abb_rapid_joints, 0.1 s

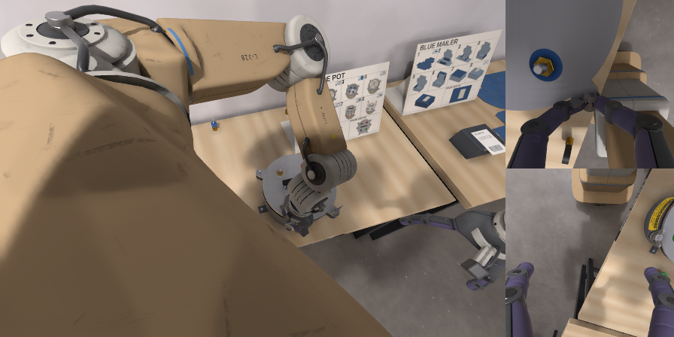R joints 92 5 -97 80 -84 3 76, 399 -94 348, 0 0 -100, 0 100 0, 126, tips 0 -74 146, 0 74 147. L joints 77 8 -127 104 -55 -22 -86, 251 140 166, 0 0 -100, 0 -100 0, 8, tips 0 13 145, 0 -12 145. Torso joints 733. Base. Head 55 60. Camera 55 55 806, 28 41 -87, 82 -57 0
T_ROB_R: MoveAbsJ [92.2,4.8,-96.7,80.3,-83.9,3.1,75.6], vmax, fine, tool0;
T_ROB_R: g_MoveTo 126.1;
T_ROB_R: Set_thumb [0.0,-74.4,146.1];
T_ROB_R: Set_index [0.0,73.6,146.7];
T_ROB_L: MoveAbsJ [77.1,7.7,-127.3,104.5,-54.7,-21.6,-85.9], vmax, fine, tool0;
T_ROB_L: g_MoveTo 8.4;
T_ROB_L: Set_thumb [0.0,12.9,145.1];
T_ROB_L: Set_index [0.0,-12.0,144.7];
Set_torso [733.5];
Set_base [0.0,0.0,0.0];
Set_head [55.0,59.9];

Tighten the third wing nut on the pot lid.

T_ROB_R: MoveAbsJ [92.6,4.8,-96.5,80.4,-84.3,3.4,75.6], vmax, fine, tool0;
T_ROB_L: MoveAbsJ [77.7,7.7,-127.2,105.1,-55.0,-21.4,-111.4], vmax, fine, tool0;
T_ROB_L: g_MoveTo 4.2;
T_ROB_L: Set_thumb [0.0,10.9,145.1];
T_ROB_L: Set_index [0.0,-11.0,144.7];
Set_torso [729.7];
